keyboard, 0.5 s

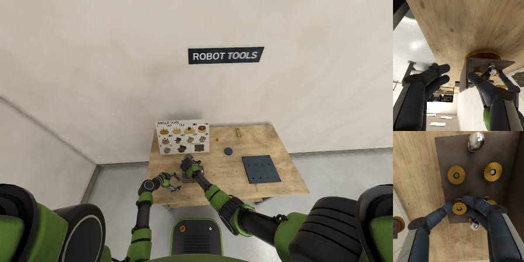R -54 947 389, 0 100 0, 7 0 -100, 17, tips 0 -18 145, 12 15 146, -12 17 146. L -121 910 270, 67 74 4, -5 0 100, 32, tips 0 25 145, 12 -24 147, -12 -24 147. Base. Head 0 52. Camera 1014, 0 78 62, 100 0 0

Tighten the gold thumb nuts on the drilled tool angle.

R> z9 thumb 0 -5 1 index 0 8 0 middle 0 6 0 L> x1
